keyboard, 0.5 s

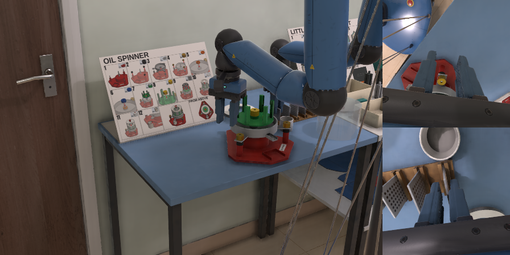R 308 693 1671, 0 100 0, -87 0 -49, 15. L 98 566 1290, 0 100 0, -86 0 51, 32. Base. Camera 749, 0 42 91, 100 1 0

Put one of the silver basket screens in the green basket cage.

R> f1 x14
